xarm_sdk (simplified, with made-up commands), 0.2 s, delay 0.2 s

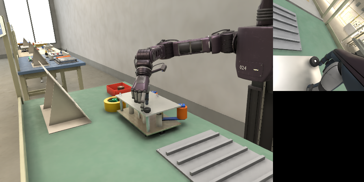R 583 -110 124, -1 0 -100, 70 71 0, 34, tips 12 9 105, 12 74 105, 5 37 62, -9 34 55, -18 33 50. Base. Camera 968 614 445, -42 -86 -30, -89 46 -7
arm.set_servo_cartesian([582.7, -109.7, 124.1, -179.8, -0.2, 135.6])
arm.set_gripper_position(358)
arm.move_thumb(12.2, 8.7, 104.7)
arm.move_index(11.9, 74.0, 105.3)
arm.move_middle(5.4, 36.5, 62.2)
arm.move_ring(-8.5, 33.9, 55.3)
arm.move_little(-17.5, 32.7, 50.3)
base.move(0.0, 0.0, 0.0)

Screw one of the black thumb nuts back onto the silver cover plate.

arm.set_servo_cartesian([548.5, -93.8, 124.3, -179.8, -0.2, 135.6])
arm.set_gripper_position(326)
arm.move_thumb(12.2, 8.6, 104.7)
arm.move_index(12.1, 67.1, 105.4)
arm.move_middle(5.4, 36.5, 62.3)
arm.move_ring(-8.6, 33.3, 54.5)
arm.move_little(-17.2, 32.7, 50.4)
base.move(0.1, 0.0, 0.0)
